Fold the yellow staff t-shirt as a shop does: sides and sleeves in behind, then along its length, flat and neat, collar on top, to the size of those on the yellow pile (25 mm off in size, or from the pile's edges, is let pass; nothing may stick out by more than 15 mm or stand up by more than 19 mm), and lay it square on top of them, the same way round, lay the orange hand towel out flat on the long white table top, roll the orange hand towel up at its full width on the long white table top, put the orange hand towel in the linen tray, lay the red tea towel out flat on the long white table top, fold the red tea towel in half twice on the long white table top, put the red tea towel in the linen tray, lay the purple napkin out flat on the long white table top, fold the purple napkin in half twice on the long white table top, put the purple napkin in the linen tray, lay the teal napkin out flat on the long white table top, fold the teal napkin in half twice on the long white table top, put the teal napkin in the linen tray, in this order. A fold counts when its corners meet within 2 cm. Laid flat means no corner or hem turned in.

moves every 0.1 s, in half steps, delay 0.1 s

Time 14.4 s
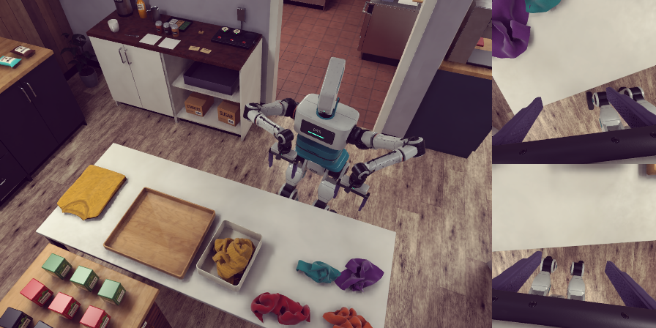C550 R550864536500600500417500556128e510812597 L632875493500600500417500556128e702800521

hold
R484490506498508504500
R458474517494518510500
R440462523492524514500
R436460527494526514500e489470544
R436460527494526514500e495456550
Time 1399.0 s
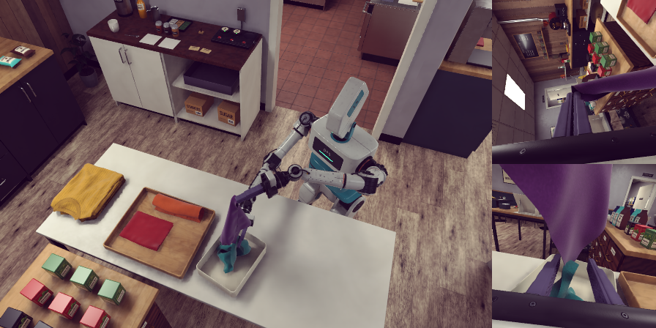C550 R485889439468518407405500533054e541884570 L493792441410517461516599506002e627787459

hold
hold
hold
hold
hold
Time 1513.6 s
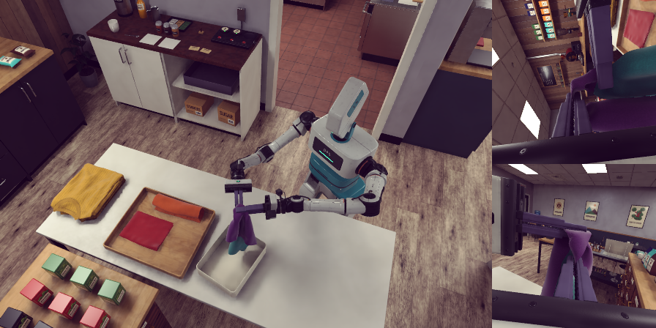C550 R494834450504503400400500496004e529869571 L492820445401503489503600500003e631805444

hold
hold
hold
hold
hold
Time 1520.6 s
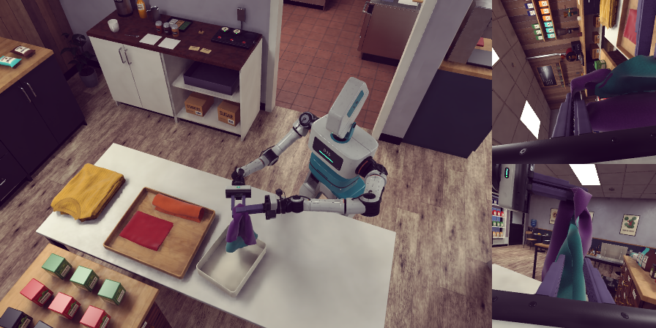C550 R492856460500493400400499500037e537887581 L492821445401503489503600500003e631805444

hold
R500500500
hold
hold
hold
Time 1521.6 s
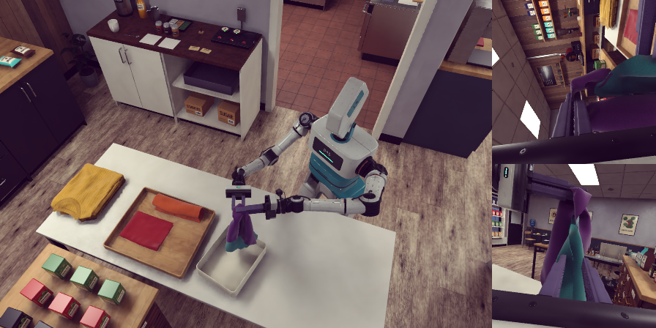C550 R492856460500493400400499500032e537887581 L492820445401503489503600500003e631805444

hold
hold
hold
hold
hold
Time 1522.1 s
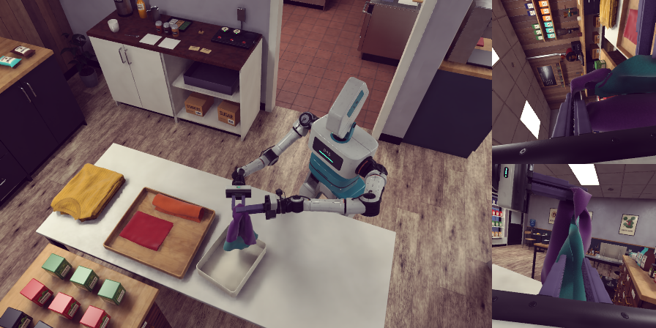C550 R492856460500493400400499500032e537887581 L492820445401503489503600500003e631805444

hold
hold
hold
hold
hold
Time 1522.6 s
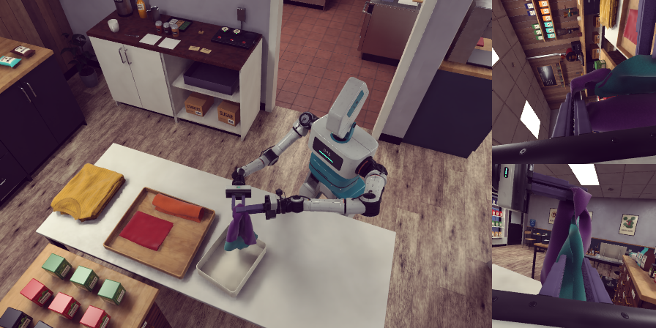C550 R492856460500493400400499500032e537887581 L492820445401503489503600500003e631805444

hold
hold
hold
hold
hold
hold
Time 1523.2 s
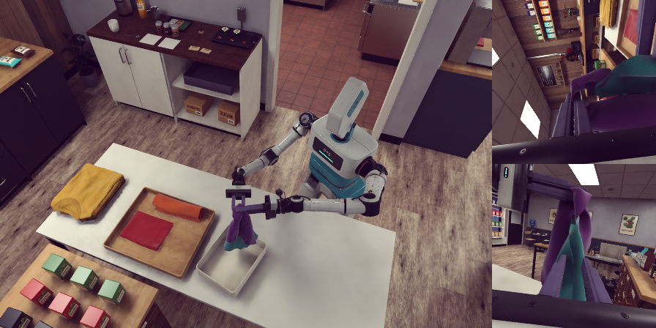C550 R492856460500493400400499500032e537887581 L492820445401503489503600500003e631805444

hold
hold
hold
hold
hold
hold
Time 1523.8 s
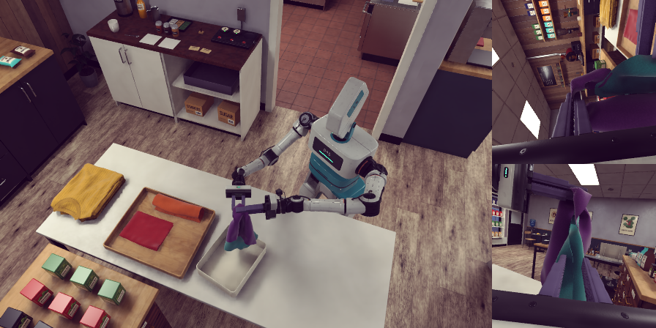C550 R492856460500493400400499500032e537887581 L492820445401503489503600500003e631805444

hold
R502500506500500500512
R504500512500500500524
R506500516
R508500514500500500535
R508500514
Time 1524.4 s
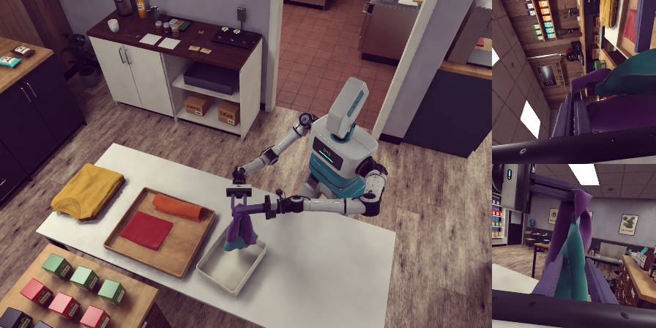C550 R493856462500493400400499500065e538889584 L492820445401503489503600500003e631805444

R506500514500500500512
R506500514
R506500510
R504500496
R504500478
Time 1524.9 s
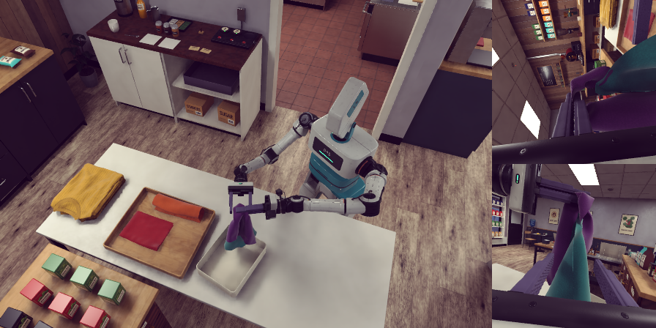C550 R495856465500493400400499500080e538890586 L492820445401503489503600500003e631805444

R503500468
R501500468
R501500468
R503500470
R502500482
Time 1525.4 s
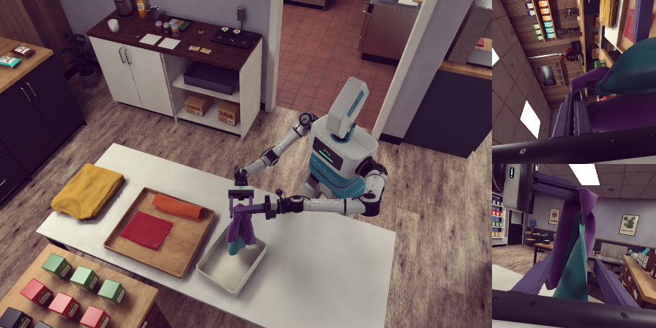C550 R496856457500493400400499500080e539888579 L492821445401503489503600500003e631805444

hold
hold
hold
hold
hold
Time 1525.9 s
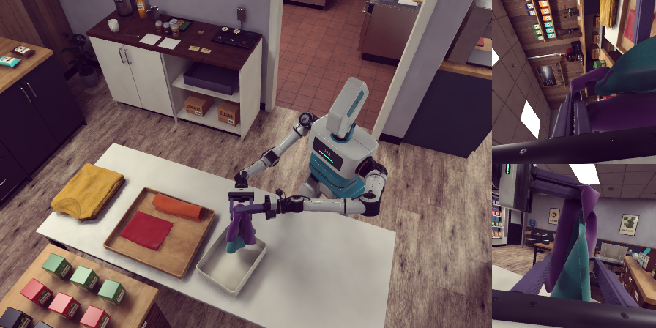C550 R496856456500493400400499500080e539887579 L492820445401503489503600500003e631805444

R500500500
hold
hold
hold
hold
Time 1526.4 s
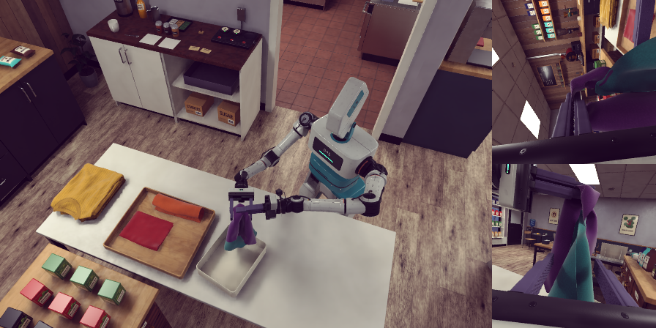C550 R496856456500493400400499500080e539887579 L492821445401503489503600500003e631805444

hold
hold
hold
hold
hold
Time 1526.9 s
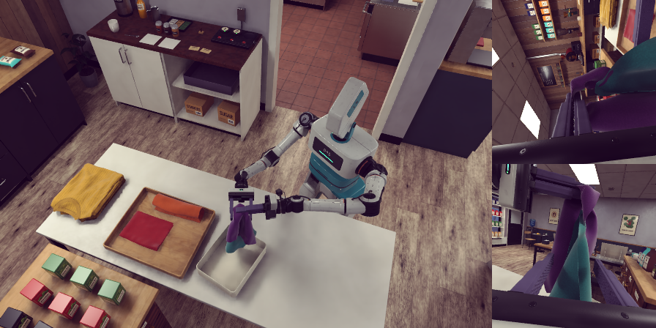C550 R496856456500493400400499500080e539887579 L492820445401503489503600500003e631805444

hold
hold
hold
R498500500500500500484
R498500500500500500468
R498500500
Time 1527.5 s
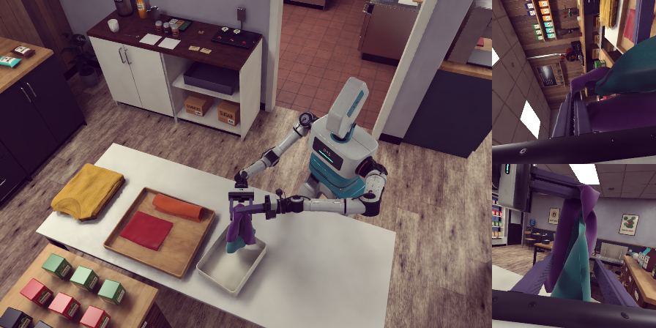C550 R496856456500493400400499500080e539887579 L492820445401503489503600500003e631805444

R496500500500500500460
R496500500500500500468
R498500500500500500474
R498500500
R496500500500500500492
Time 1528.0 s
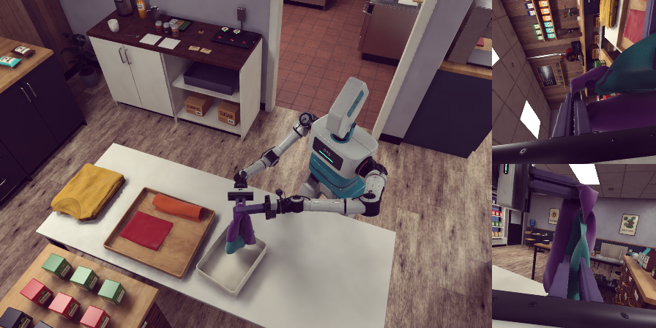C550 R495856456500493400400499500016e538887578 L492820445401503489503600500003e631805444

R496500500500500500492
R498500500500500500495
hold
hold
hold
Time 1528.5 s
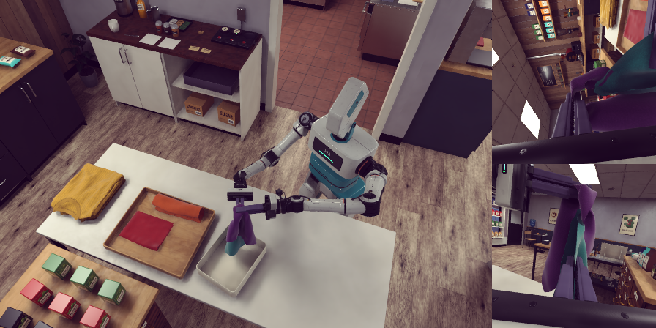C550 R494856456500493400400499500002e538887578 L492820445401503489503600500003e631805444

hold
hold
hold
hold
hold
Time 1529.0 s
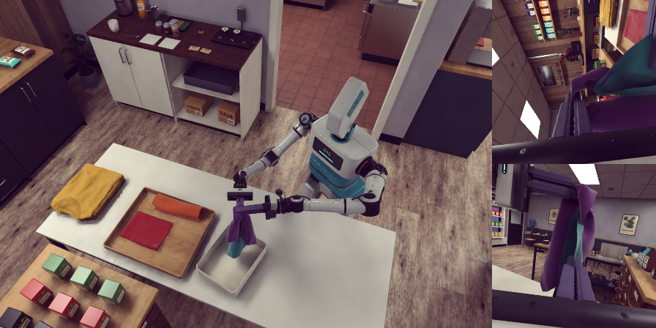C550 R494856456500493400400499500002e538887578 L492820445401503489503600500003e631805444

hold
hold
hold
hold
hold
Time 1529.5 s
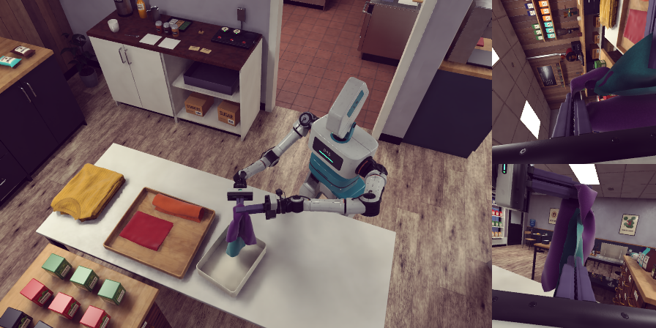C550 R494856456500493400400499500002e538887578 L492820445401503489503600500003e631805444

hold
hold
hold
hold
hold
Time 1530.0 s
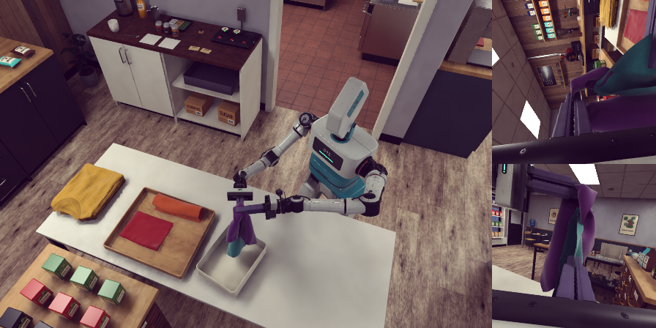C550 R494856456500493400400499500002e538887578 L492820445401503489503600500003e631805444

hold
hold
hold
hold
hold
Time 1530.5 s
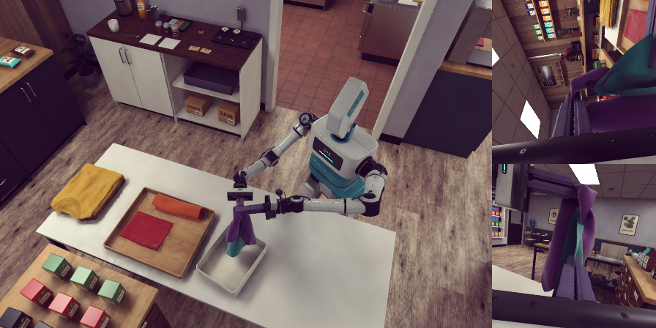C550 R494856456500493400400499500002e538887578 L492820445401503489503600500003e631805444

hold
hold
R500498500502498486500 L500500500508500502500
R500498500505498470500 L500500500516500504500
R500498498505498466500 L500500500520500504500
R502496498505498466500 L500500500520500504500
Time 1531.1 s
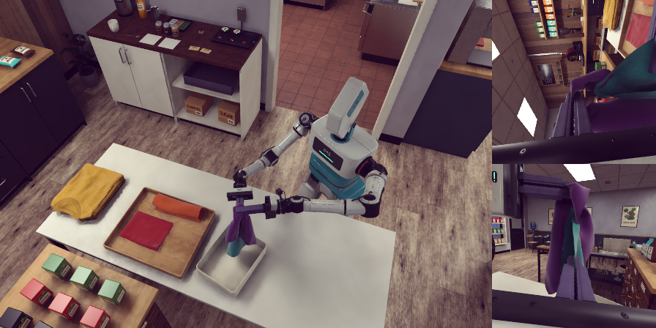C550 R494855455500495400401517499002e537886578 L491821445401502489501600510003e631808443

R502496498505498466500 L500500500520500504500
R500498498505498466500 L500500500520500506500
R500498498505498466500 L500498500520500506500
R502498498505498466500 L500500498520500504500
R502496500505498468500 L500498500520500504500
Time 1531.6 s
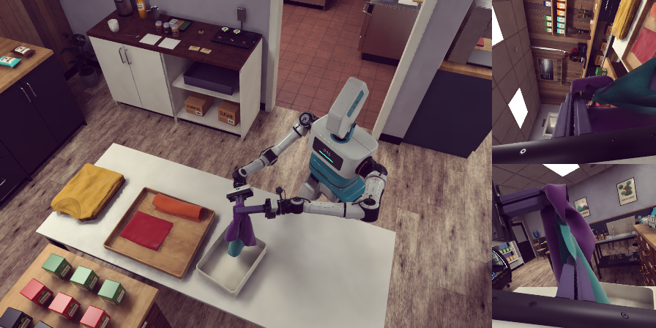C550 R495855455501500400412548499002e536883578 L491821445401500490497596529003e632812441

R502498500505500468500 L500500500520500506500
R500498498505500466500 L500500500520500506500
R500498498505498466500 L500500500520500504500
R502496498505498466500 L502498500520500504500
R502496500505502466500e492490502 L502500500520500504500
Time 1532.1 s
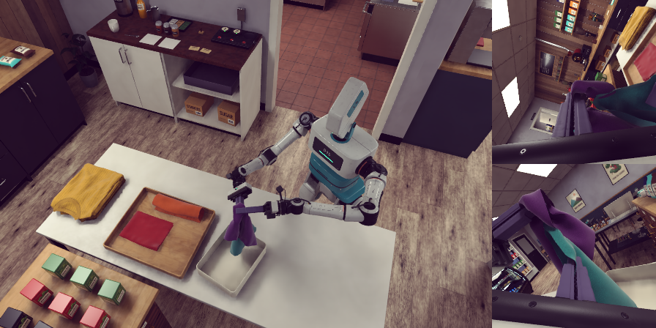C550 R495854455503504400432573501002e534881577 L491821446401498489494588547003e632817440

R500498498505502466500 L500500500520500506500
R500498500505502466500 L500500500520502506500
R500498498505502466500 L500500500520502504500
R502496498507502468500 L500498500520500504500
R502498498507502468500 L500498502520500506500
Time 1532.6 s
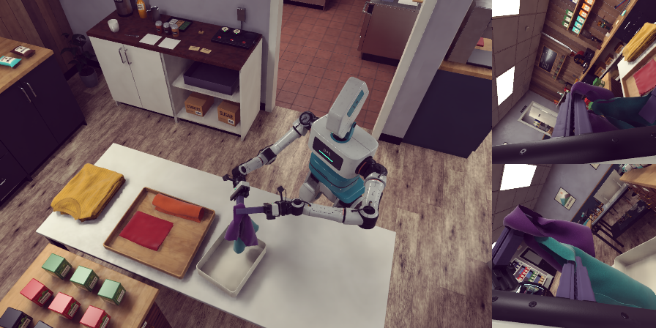C550 R495853454503509400459591507002e533879576 L492821446401497489491577563003e632821438

R500500500505502466500 L500500502520500506500
R500500498505502466500 L500500500520500504500
R502498498507502466500 L500498500520502504500
R502498498507502466500 L500498500522502506500
R502500498505502468500 L500500498520500506500
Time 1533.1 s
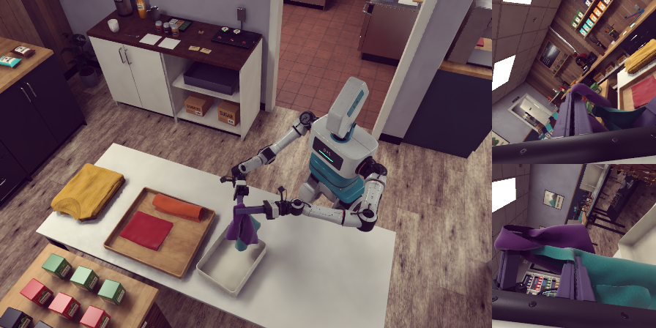C550 R496852454505513401490599513002e532877575 L491821446401495489488563577003e631826438

R500500498504500480500 L500498498512500504500e500502500
R500500500502500494500 Le502492500
hold
hold
L500500500
